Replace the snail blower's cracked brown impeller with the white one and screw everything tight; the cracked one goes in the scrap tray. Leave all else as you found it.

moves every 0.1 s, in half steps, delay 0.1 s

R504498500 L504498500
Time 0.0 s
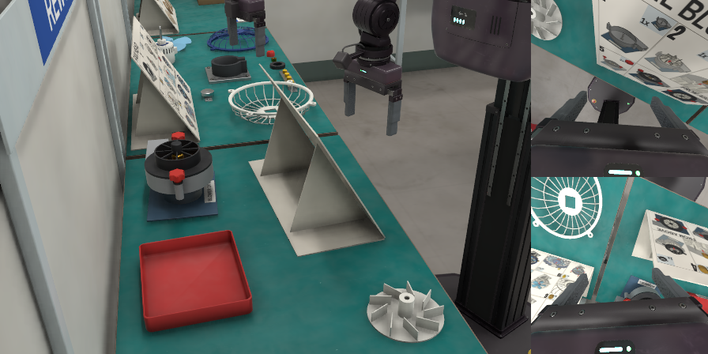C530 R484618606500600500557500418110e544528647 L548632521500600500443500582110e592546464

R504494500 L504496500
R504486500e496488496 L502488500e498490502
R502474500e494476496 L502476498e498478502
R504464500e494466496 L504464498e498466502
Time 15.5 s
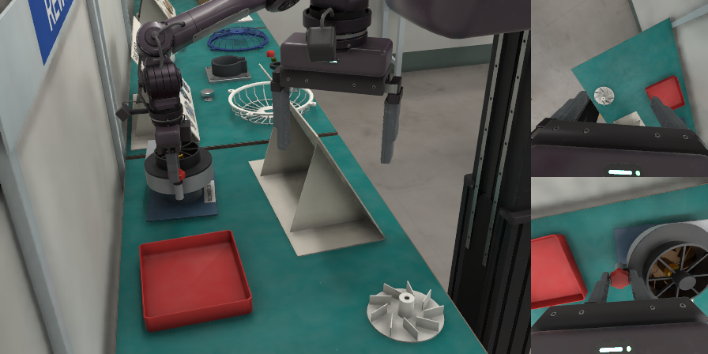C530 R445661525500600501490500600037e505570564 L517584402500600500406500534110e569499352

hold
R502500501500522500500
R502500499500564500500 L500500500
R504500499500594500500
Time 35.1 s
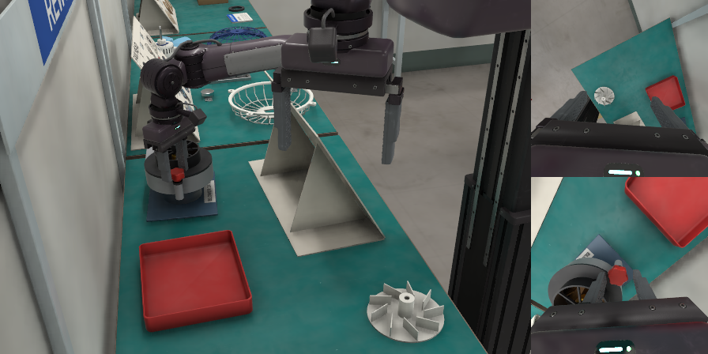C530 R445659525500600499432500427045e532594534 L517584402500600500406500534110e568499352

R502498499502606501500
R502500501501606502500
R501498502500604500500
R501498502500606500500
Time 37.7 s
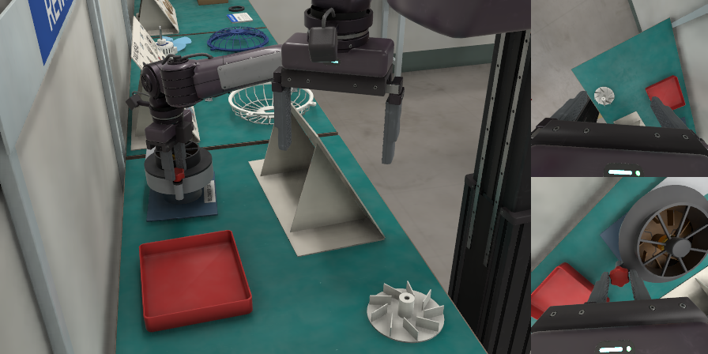C530 R446660525501600500541499591035e528592520 L517584402500600500406500534110e568499352

R501498498498412501500
R501498498498394501500
R501498498498394501500
R502498499498394501500
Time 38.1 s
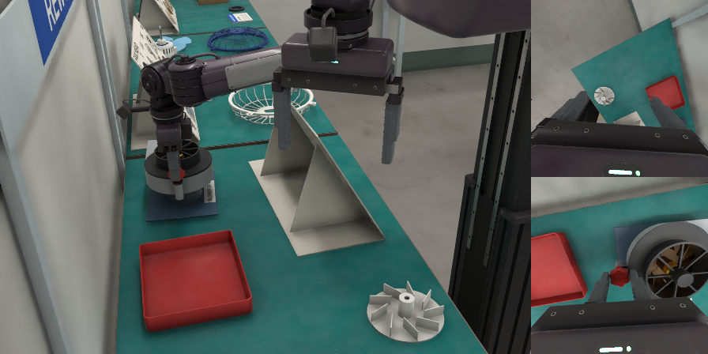C530 R446660525500600501470500595035e532594525 L517584402500600500406500534110e568499352

R500498500498394501500
R500496500498396501500
R500496500498396499500
R500496500498396499500
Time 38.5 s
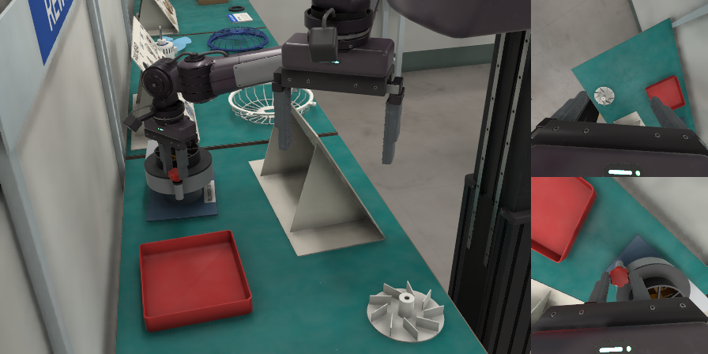C530 R446660525500600501410500544035e535595528 L517584402500600500406500534110e568499352

R500496500498396499500
R500496500499396498500
R500496500499396498500
R498494501499396498500
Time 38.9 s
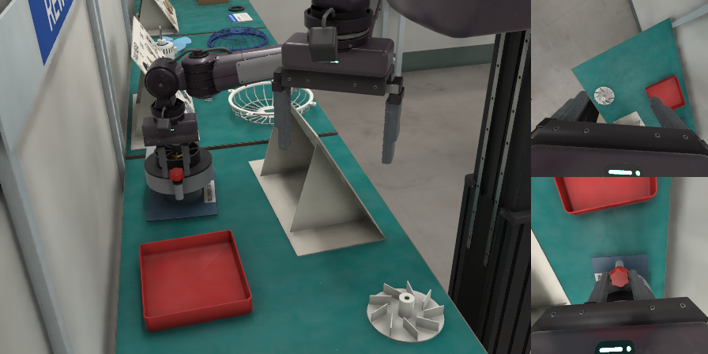C530 R446660525500600500406500467035e536595530 L517584402500600500406500534110e568499352

R498494501500394500500
R498494501500396500500
R498494501500396500500
R496494501500396500500e472492519
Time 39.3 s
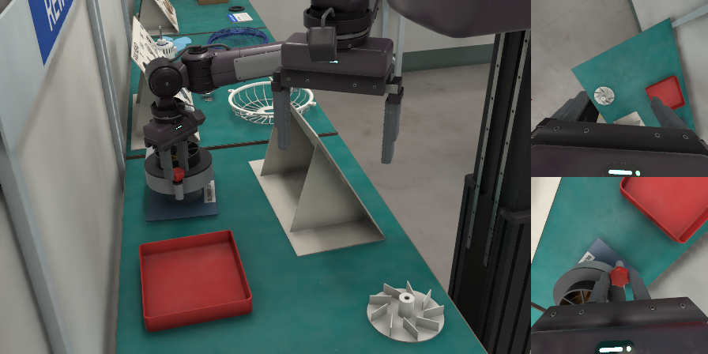C530 R446660525501600500458500409035e535595532 L517584402500600500406500534110e568499352

R496494499500394500500
R496494499501396502500
R496494499499396502500
R496494499499396502500
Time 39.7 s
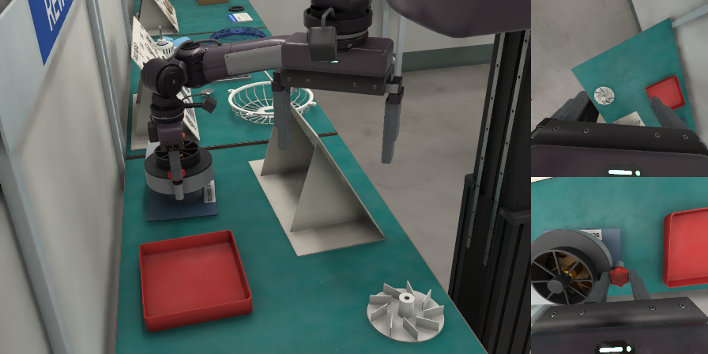C530 R446659525501600500537500407035e530593536 L517584402500600500406500534110e568499352

R495494497499396502500
R495494497499396502500
R497494497496394501500
R497492497498396501500
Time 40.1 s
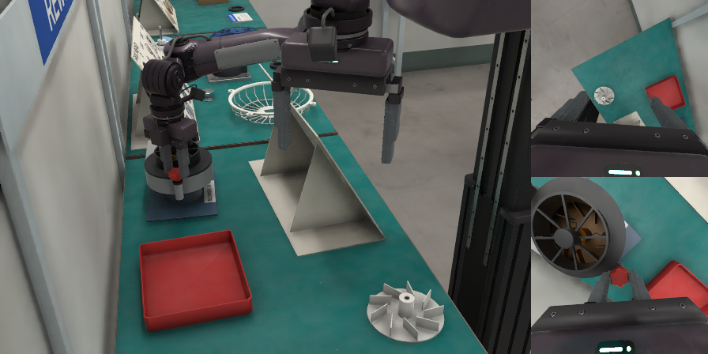C530 R446659525501600501592500462035e524590543 L517584402500600500406500534110e568499352

R497492497498396501500
R497492497498396501500
R497492497498396501500
R499492496498396499500
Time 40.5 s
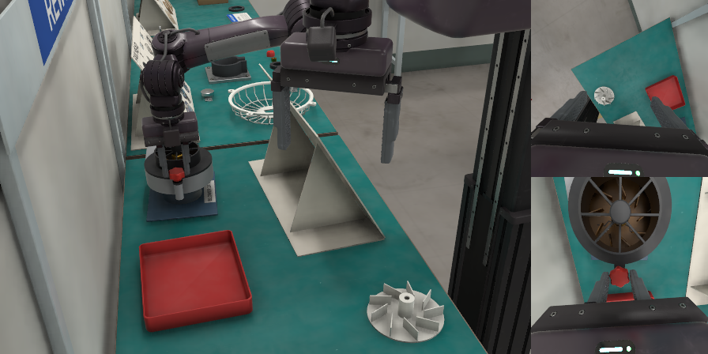C530 R446659525500600501592500540035e518585551 L517584402500600500406500534110e568499352

R499492496498396499500
R499492498500396500500
R501492498500396500500e479480515
R501492498500396500500
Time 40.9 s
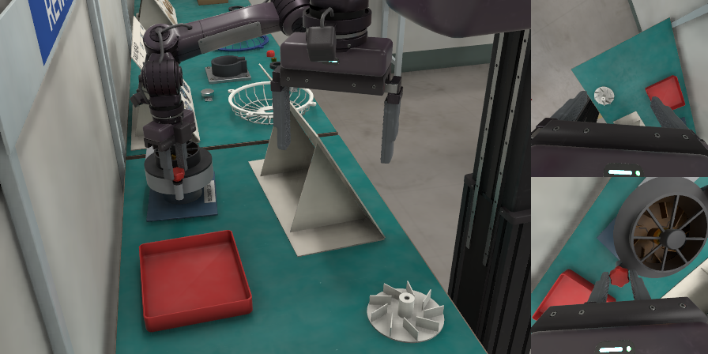C530 R446659525501600500536500593035e514580557 L517584402500600500406500534110e569499352

R501490498498402501500
R502490499498440501500
R502488499500480500500
R504490499
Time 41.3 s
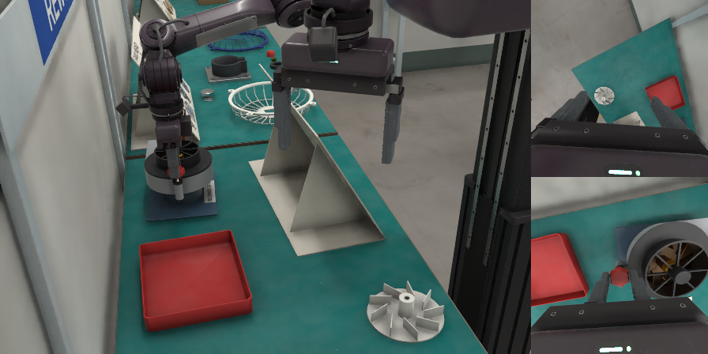C530 R445658525500600500489500599035e511577559 L517584402500600500406500534110e569499352

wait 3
R502498501
hold
R504498501
hold
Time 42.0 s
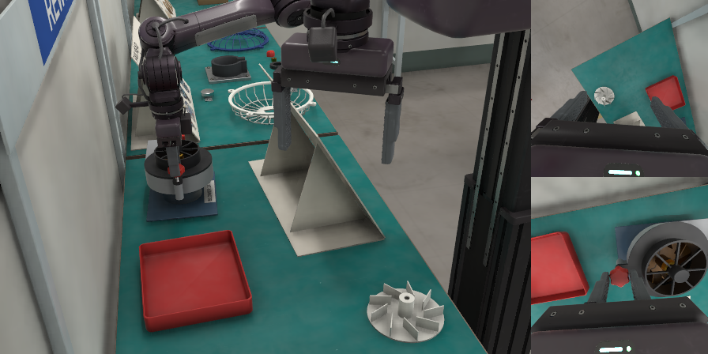C530 R446657525501600500489500599035e511577559 L517584402500600500406500534110e569499352

hold
hold
R495498491500542500500
R490498480500584500500
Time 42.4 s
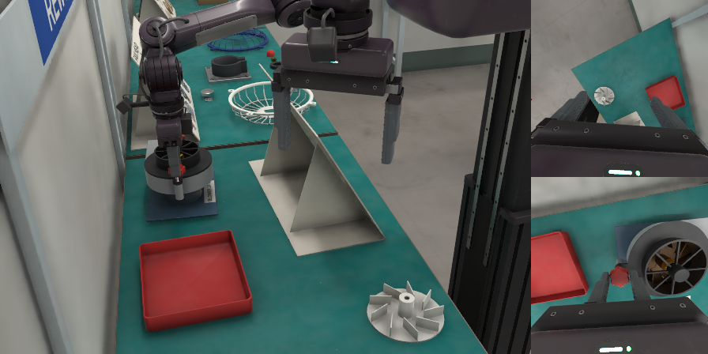C530 R445657524501600500502500600035e511578558 L517584402500600500406500534110e568499352

R484502469501598502500e496518453
R483506463501598502500e497518447
R485514465500598500500e497516449
R484522469500598500500
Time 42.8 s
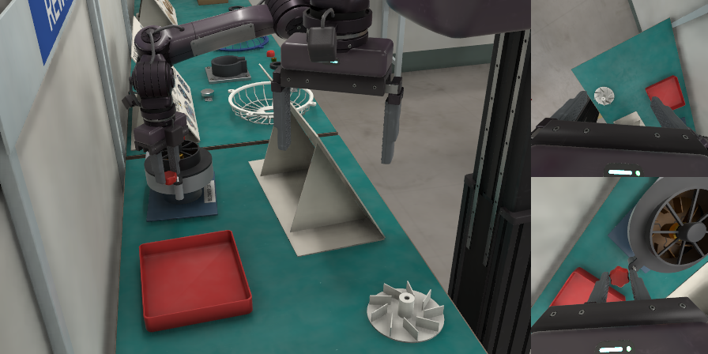C530 R441659517501600500570500572035e511581548 L517584402500600500406500534110e569499352

R486534475500600500500
R487542479502598501500
R493550485502598501500
R497554490501598502500
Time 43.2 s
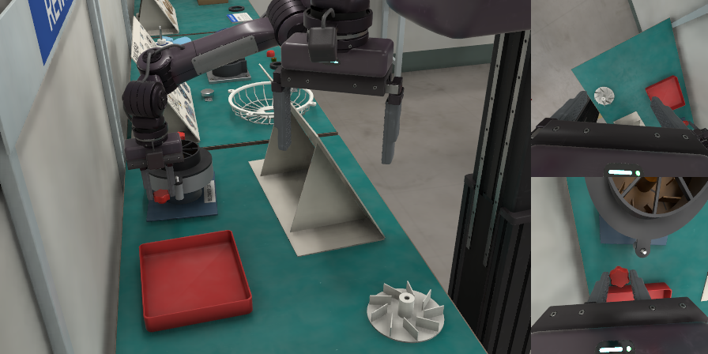C530 R438668512501600500600499504035e512584540 L517584402500600500406500534110e569499352

R499554496501598502500
R499550498501598502500
R499542498501598502500
R499536498501592502500
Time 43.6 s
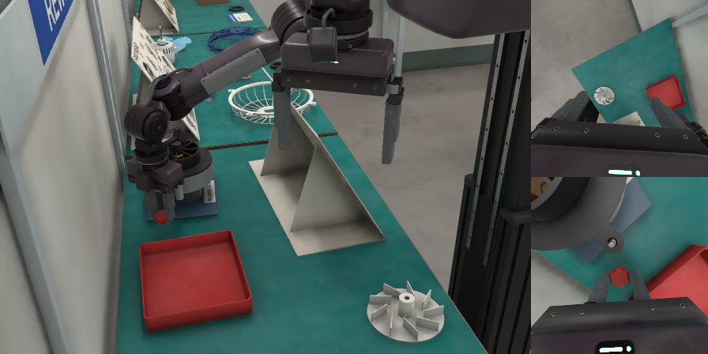C530 R438680511501600500575499434035e514586534 L517584402500600500406500534110e569499352

R500532500501556502500
R501528504501518502500
R501514504501502502500
hold
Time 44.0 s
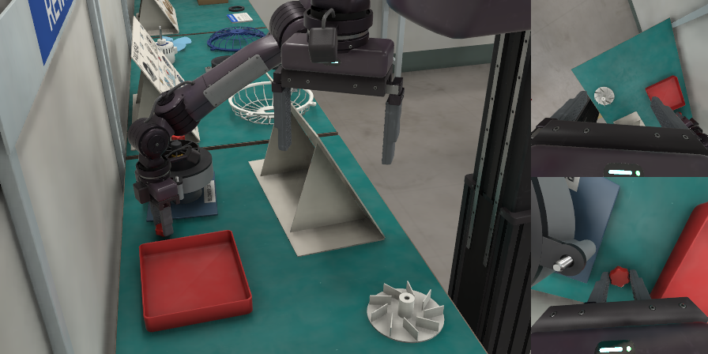C530 R438685510501600500556499417035e513585531 L517584402500600500406500534110e569499352

R503502503
hold
R503502503500500500514
R503502503500500500511
hold
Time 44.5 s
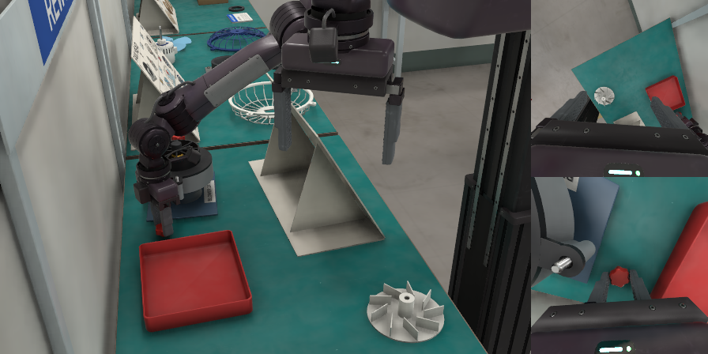C530 R438685510500600500556500417036e513585531 L517584402500600500406500534110e568499352

R503502503500498500500
hold
hold
hold
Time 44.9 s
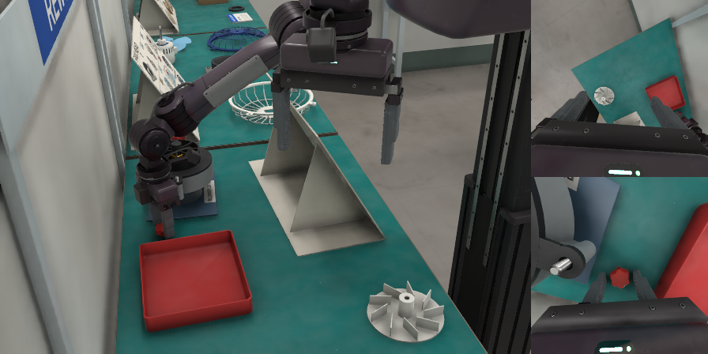C530 R438686511501600500557500418046e513585531 L517584402500600500406500534110e569499352

hold
R502494501500506500500
R500482500500540500500
R500464500500576500500
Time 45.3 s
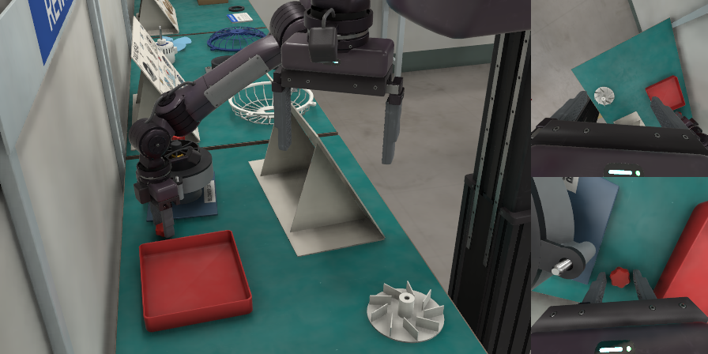C530 R438685511500600500552500414046e513585531 L517584402500600500406500534110e569499352

R504448501500594500500
R506434500500598500500
R504422501502600499500
R502414506502600499500
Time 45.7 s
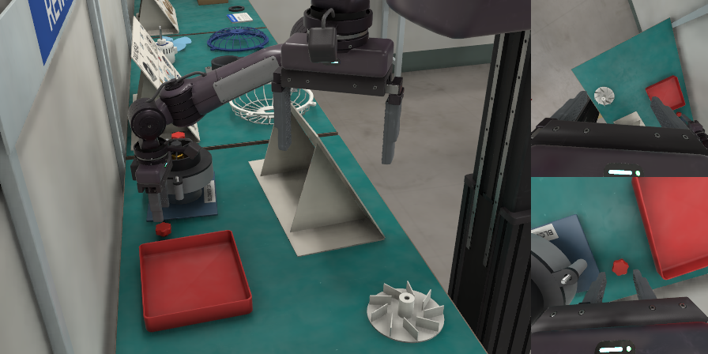C530 R438670511500600500474500403046e524591527 L517584402500600500406500534110e569499352

R501412516500598500500
R501418531500598500500
R502432554502600499500
R502450570502600499500
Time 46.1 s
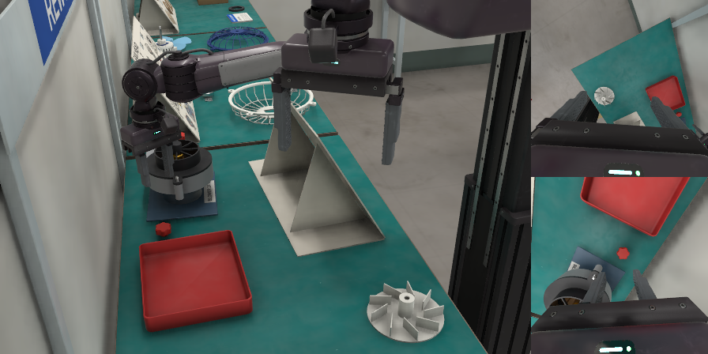C530 R438653518500600500415500448046e528592527 L517584402500600500406500534110e568499352

R504472582500598500500
R505486586499598498500
R506496588499598498500
R504500589502598499500
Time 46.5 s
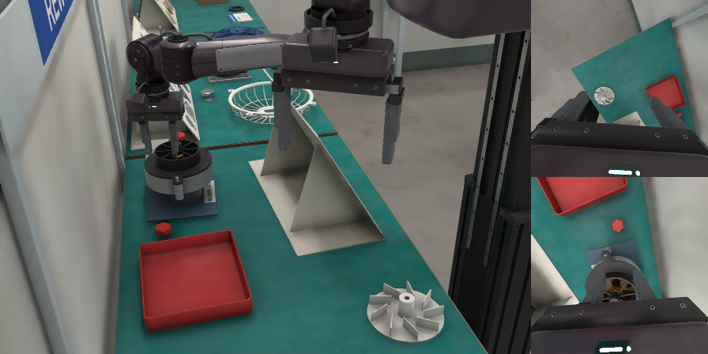C530 R438649534500600499401500512046e527592530 L517584402500600500406500534110e569499352

R504500591502598499500
R504494591502598499500
R508496588502598499500
R506498588502598499500
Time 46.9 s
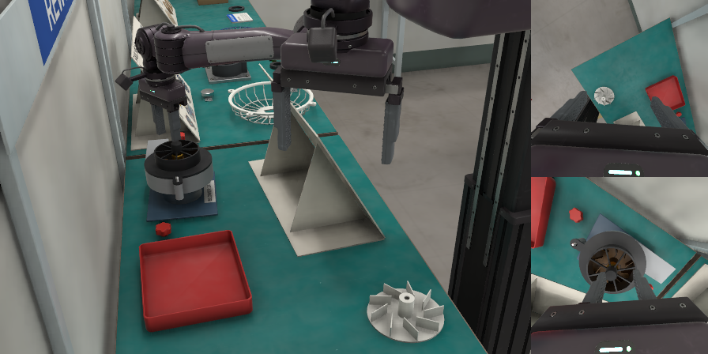C530 R439649556500600500444501583046e521590534 L517584402500600500406500534110e569499352

R505502580502598499500
R504504570502598499500
R506514546500598500500
R504518526502590499500
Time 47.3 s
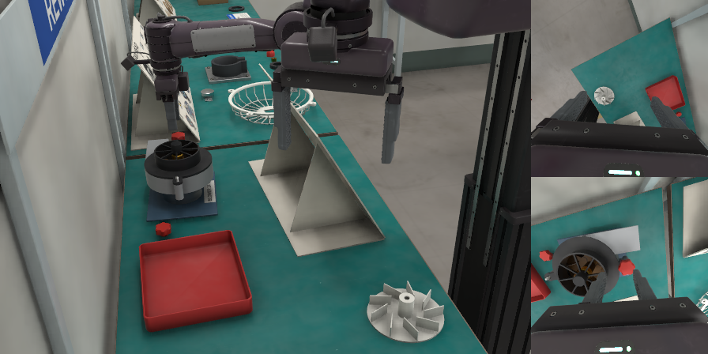C530 R440651571500600499517501599046e512584535 L517584402500600500406500534110e569499352

R504512507502554499500
R504502501502518501500
hold
hold
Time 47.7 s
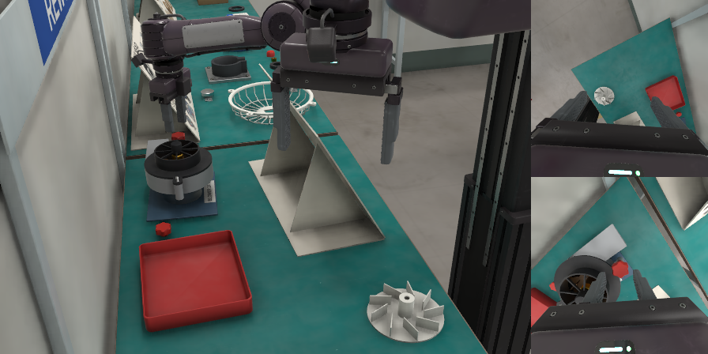C530 R440653572500600500540500592046e509583533 L517584402500600500406500534110e569499352

R502512501
R503528503500500500500
R502536501
R502534501
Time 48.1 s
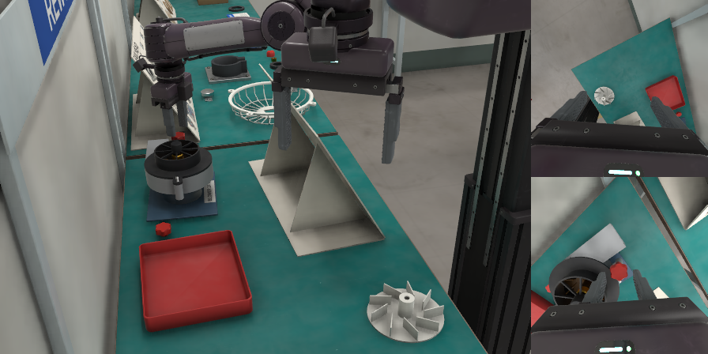C530 R441658572500600500540500592046e509582531 L517584402500600500406500534110e569499352

R504520501
hold
R502498501
R502498499500500500460
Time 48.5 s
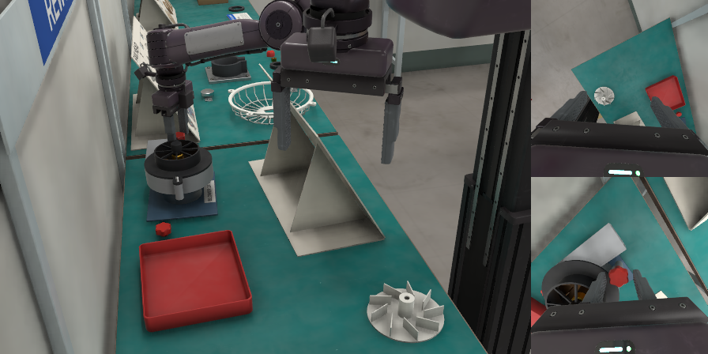C530 R441661572500600500540500592046e509582531 L517584402500600500406500534110e569499352

R502498499500500500460
R502498499500500500460
R502498501500500500460
hold
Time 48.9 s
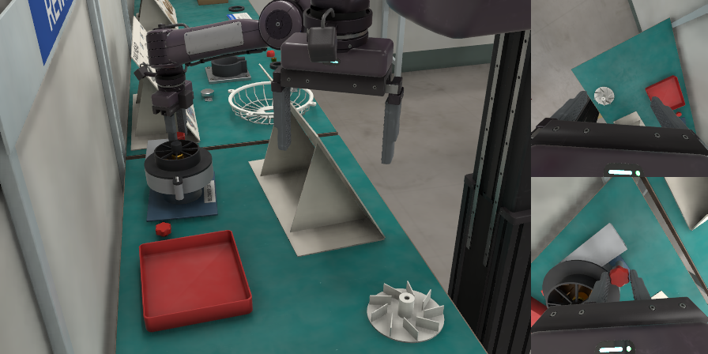C530 R441661572500600500540500592035e509582531 L517584402500600500406500534110e569499352

hold
R503498503500494500500
R503500503500456500500
R503500503500416500500e529518519
R503500503500396500500
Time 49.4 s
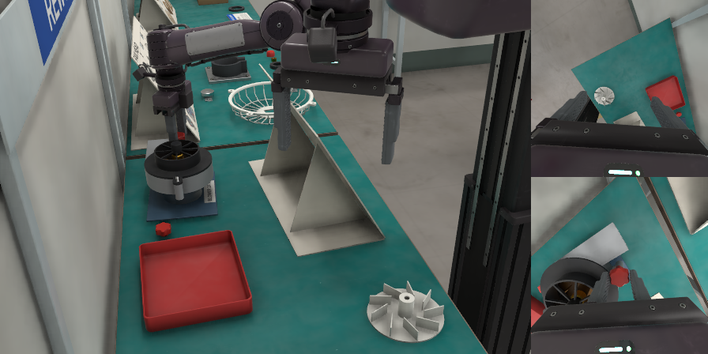C530 R441661572500600500519500598035e512584532 L517584402500600500406500534110e569499352

R503500503500392500500
R503500503500394500500
R503500503498394501500
R503500503499392498500
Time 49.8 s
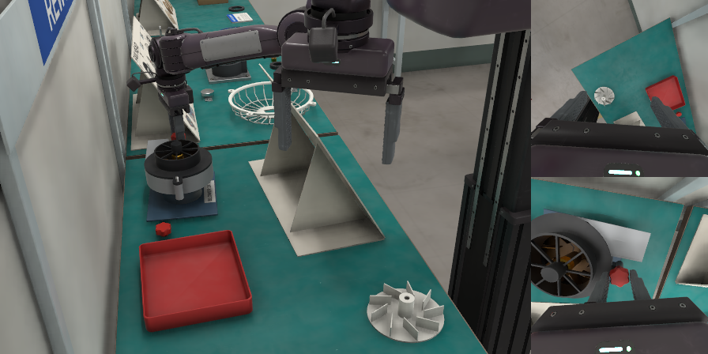C530 R441661572500600500443500582035e519588536 L517584402500600500406500534110e568499352

R503500503499394498500
R503502503499394498500
R503502503499394498500
R503502503499394498500
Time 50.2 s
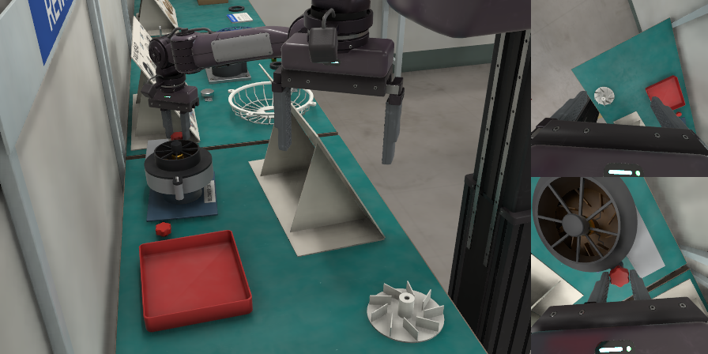C530 R440661572500600500401500516035e523590539 L517584402500600500406500534110e568499352

R503502503499394498500
R503502503499392498500
R503502503500392500500
R503502503502394499500
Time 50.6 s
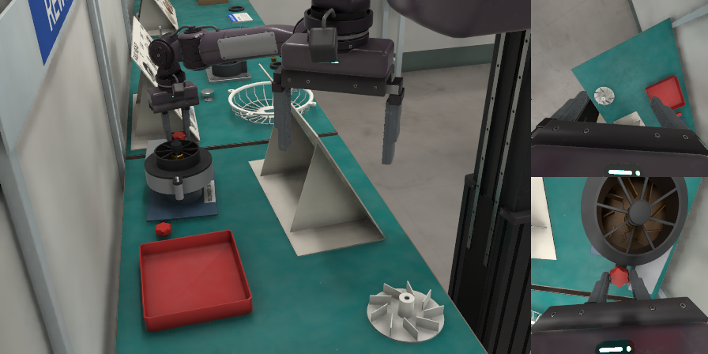C530 R440661572500600499420500440035e525590543 L517584402500600500406500534110e568499352

R503502503502394499500
R503502503500394500500
R503502503500394500500e488488537
R503502503500394500500
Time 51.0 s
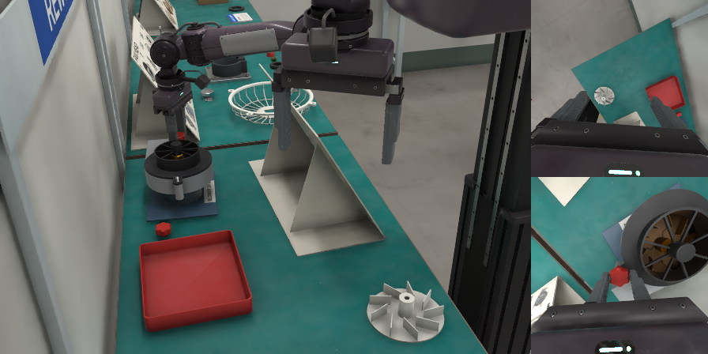C530 R440661572500600500486500401035e524589548 L517584402500600500406500534110e568499352

R503502503500392500500
R503502503500392500500
R503502503500394500500
R503502503500394500500
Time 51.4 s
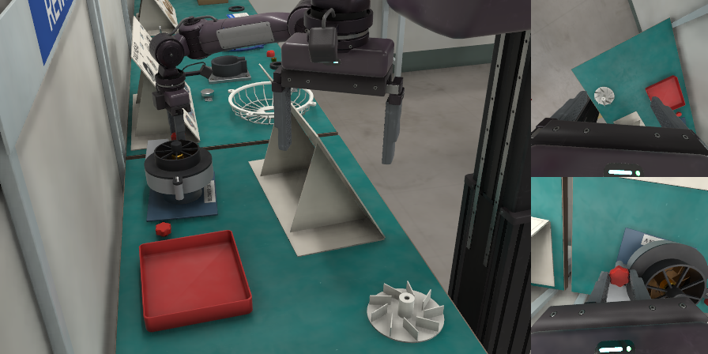C530 R440661572500600500554500416035e522586554 L517584402500600500406500534110e569499352

R503502503500392500500
R503502503500392500500
R503502503500394500500
R503502503500394500500
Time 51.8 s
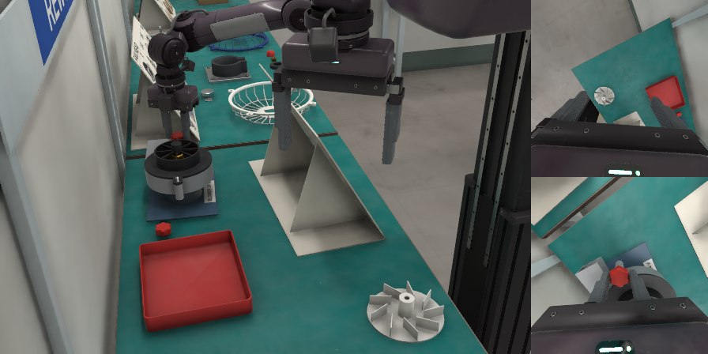C530 R441661572500600500599500490035e517579563 L517584402500600500406500534110e568499352

R503500503500394500500e487478521
R503500503500394500500
R503500503500394500500
R503500503500394500500
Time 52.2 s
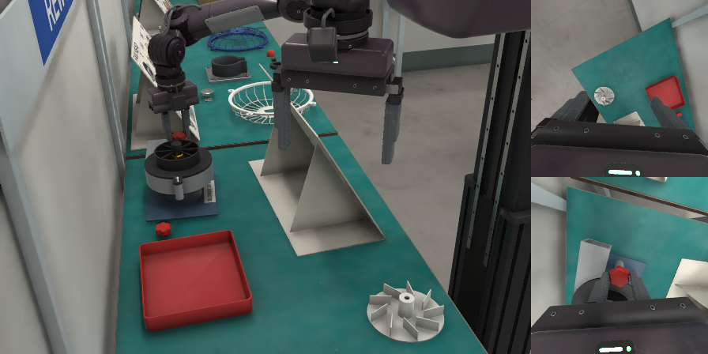C530 R441661572501600500577500564035e515575568 L517584402500600500406500534110e568499352

R503500503500400500514
R503500503500438500511
R503500503500478500500
hold
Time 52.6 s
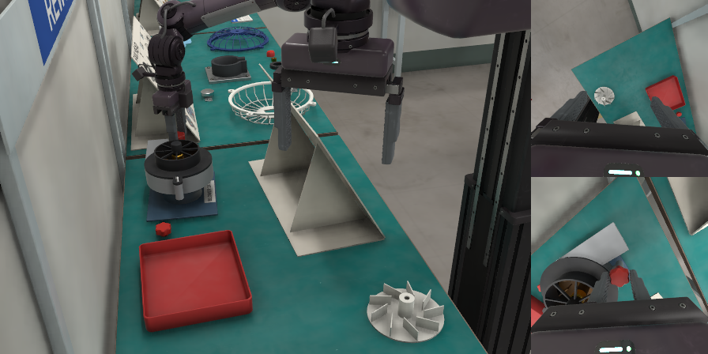C530 R441661572501600500530499595043e514572571 L517584402500600500406500534110e568499352

R502498499498506501500
R504498499501542502500
R503498497501582502500e507520481
R503498497500600500500
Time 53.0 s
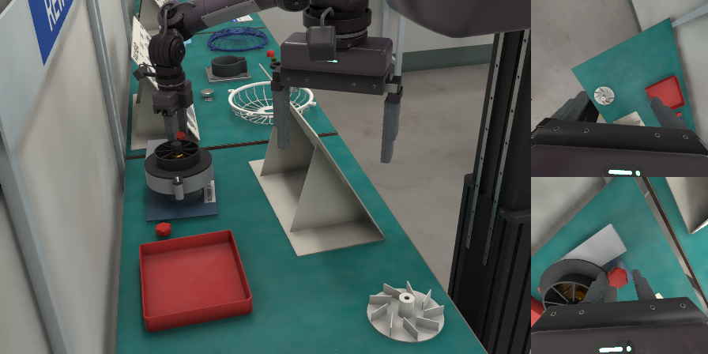C530 R441661573500600500550500587046e515574569 L517584402500600500406500534110e568499352

R504498499500604500500
R502498499502604499500
R502500499500602500500
R502498499500602500500e510524470
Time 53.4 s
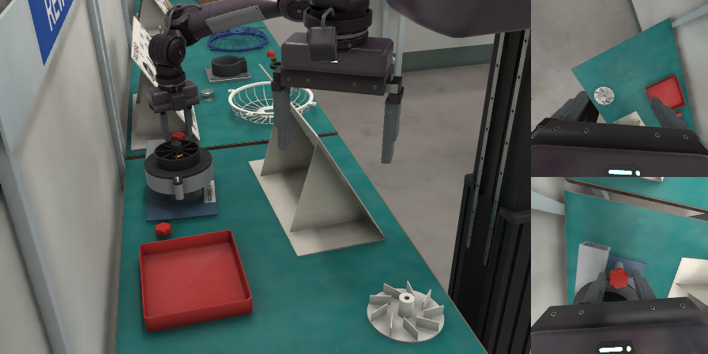C530 R441661572500600500597500526046e517578565 L517584402500600500406500534110e568499352

R504496499500602500500
R506498498502602499500
R502498499502602499500
R501500498500602500500
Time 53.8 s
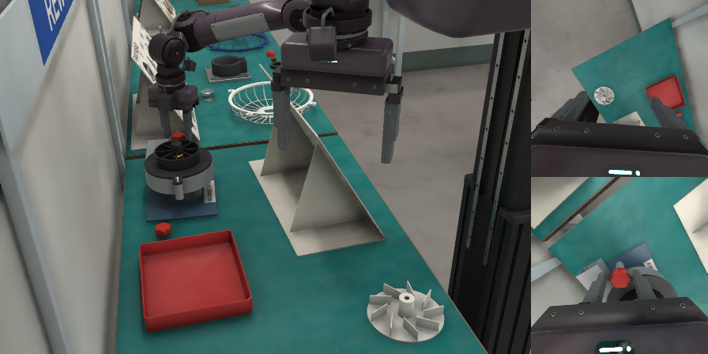C530 R441661572500600500586500450046e520584558 L517584402500600500406500534110e568499352

R502500499500602500500
R502498499502602499500
R502496499502602499500
R504498499501602502500
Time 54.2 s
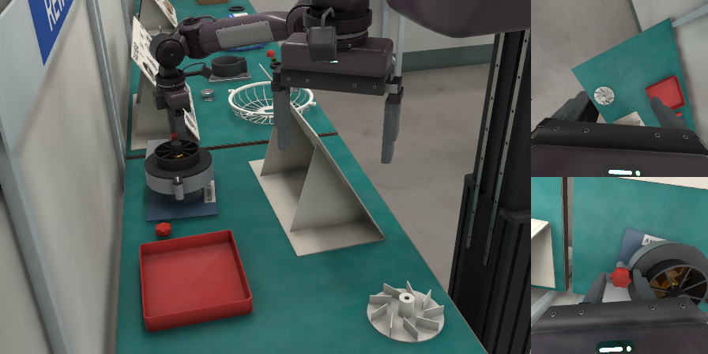C530 R440661572501600500535499406046e522587553 L517584402500600500406500534110e568499352

R504498499501602502500
R504500499502602499500
R501500498502602499500
R500498500500602500500
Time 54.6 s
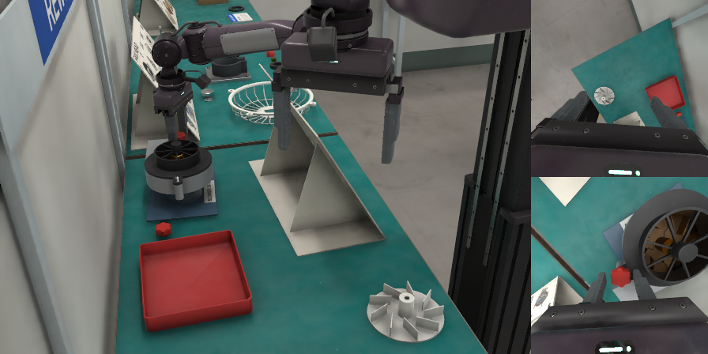C530 R441661572501600500449500414046e525590545 L517584402500600500406500534110e568499352

R500498500500602500500
R501498502502602499500
R502498501502600499500
R502498501502602499500
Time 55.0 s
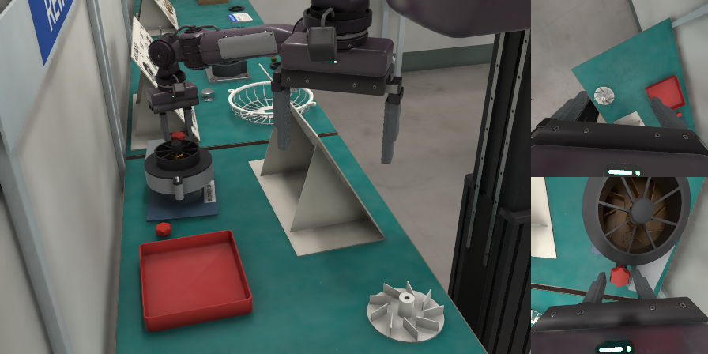C530 R440661572501600500403500475046e524590541 L517584402500600500406500534110e568499352

R502498499500602500500
R503498497501602502500
R502498499502602499500
R502498499502602499500
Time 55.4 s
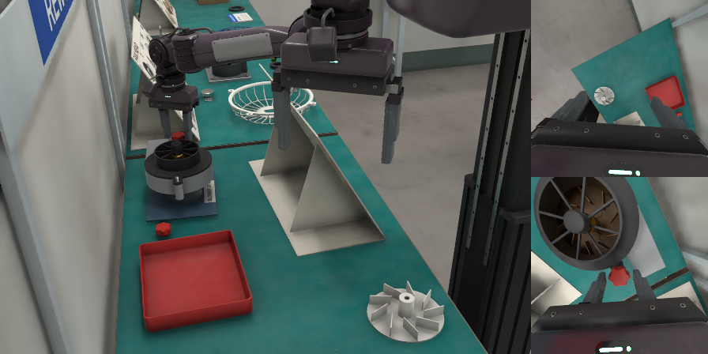C530 R441661572500600499414500551046e521589537 L517584402500600500406500534110e568499352

R502498501502602499500
R502500501500600500500
R502498499500600500500e469482486
R504498499502602499500
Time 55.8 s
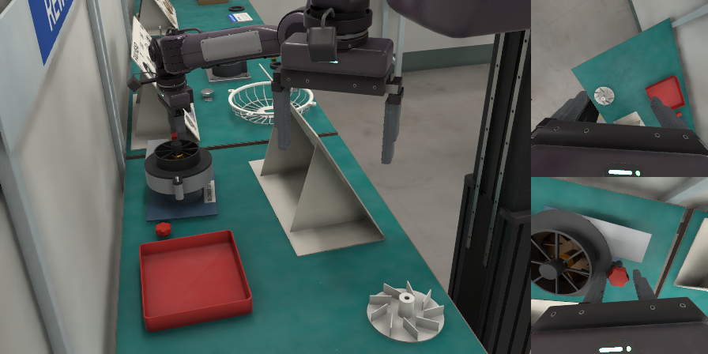C530 R441661572500600499475501597046e515586534 L517584402500600500406500534110e568499352

R502498499502596499500
R502498499500558500500
hold
hold
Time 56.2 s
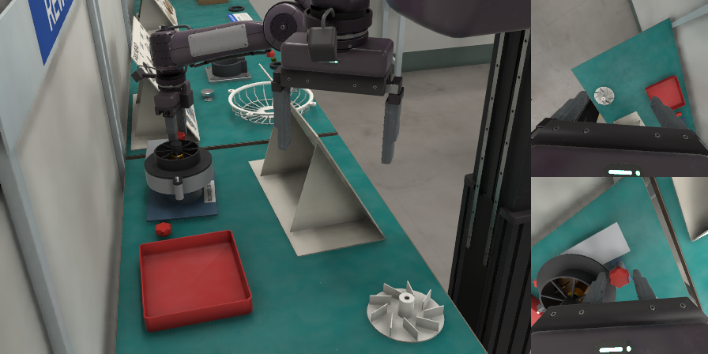C530 R441661572500600500530500595046e510583531 L517584402500600500406500534110e568499352

R504498501500500500460
R504498501500500500460
R502498499500500500460
hold
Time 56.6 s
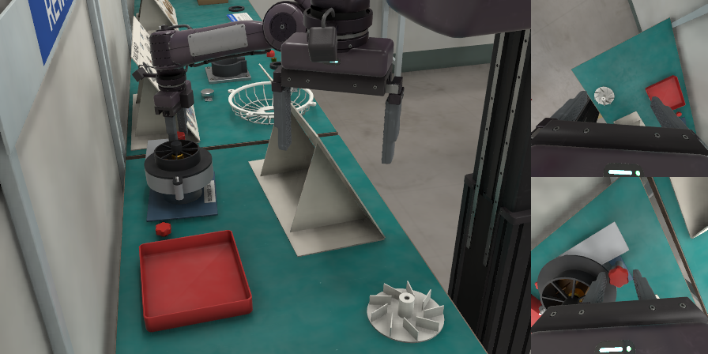C530 R441661572500600500530500595046e510583531 L517584402500600500406500534110e569499352

hold
R503498503500500500465
hold
hold
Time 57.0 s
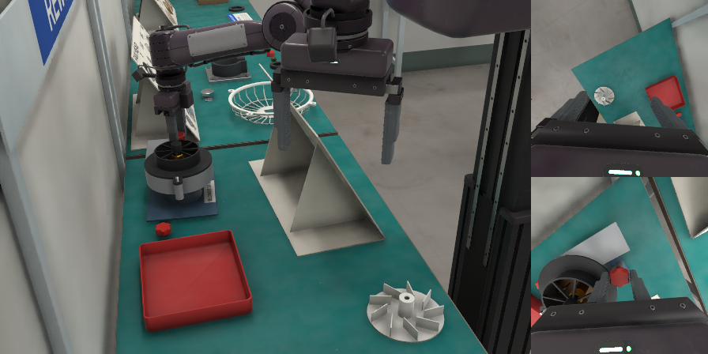C530 R441661572500600500530500595035e510583531 L517584402500600500406500534110e569499352

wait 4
R503498503500456500500
R503498503500412500500
R503498503500398500500e534522521
R503498503500396500500
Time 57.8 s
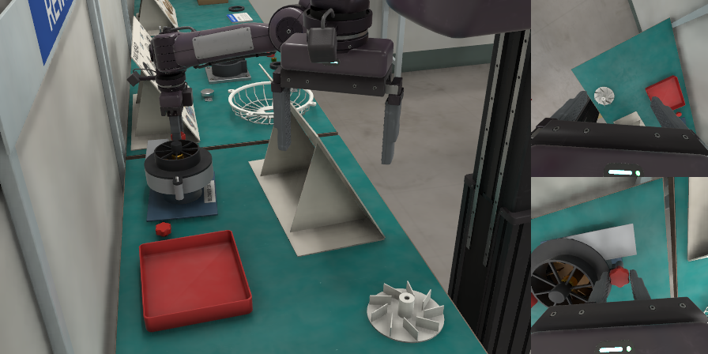C530 R441661572500600500489500599035e513585533 L517584402500600500406500534110e569499352

R503498503500394500500
R503498503500394500500
R502498501500396500500
R502498501500396500500
